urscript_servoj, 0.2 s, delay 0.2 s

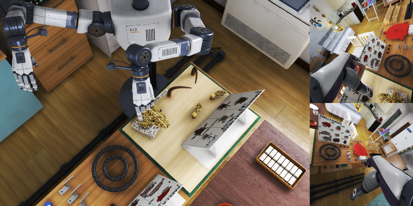R joints 12 108 29 96 107 -90 15, 416 -466 520, 0 0 -100, 100 0 0, 96, tips 15 -12 123, 21 106 124, 4 106 125, -13 107 122, -28 104 102. L joints 122 3 -80 61 -100 96 -124, 599 -45 527, 0 0 -100, -100 0 0, 71, tips 15 12 123, 16 -105 124, 6 -43 76, -10 -40 69, -22 -39 61. Torso joints 745. Base. Camera 1119 -25 1636, -43 3 -90, 10 99 -1
servoj([0.2010, 1.8933, 0.4996, 1.6806, 1.8631, -1.5716, 0.2572]) # right
rq_move(0) # right
set_thumb([0.015, -0.012, 0.123]) # right
set_index([0.021, 0.106, 0.124]) # right
set_middle([0.004, 0.106, 0.125]) # right
set_ring([-0.013, 0.107, 0.122]) # right
set_little([-0.028, 0.104, 0.102]) # right
servoj([2.1213, 0.0564, -1.3967, 1.0591, -1.7371, 1.6703, -2.1555]) # left
rq_move(66) # left
set_thumb([0.015, 0.012, 0.123]) # left
set_index([0.016, -0.105, 0.124]) # left
set_middle([0.006, -0.043, 0.076]) # left
set_ring([-0.010, -0.040, 0.069]) # left
set_little([-0.022, -0.039, 0.061]) # left
set_torso([0.745])
set_base([0.000, 0.000, 0.0000])

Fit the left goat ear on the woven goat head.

servoj([2.0775, 0.1830, -1.4297, 1.3079, -1.7547, 1.6994, -1.9875]) # left
rq_move(149) # left
set_thumb([0.015, -0.011, 0.124]) # left
set_index([0.016, -0.081, 0.125]) # left
set_middle([0.006, -0.044, 0.074]) # left
set_ring([-0.010, -0.041, 0.066]) # left
set_little([-0.021, -0.039, 0.060]) # left
set_base([0.000, 0.000, 0.0005])
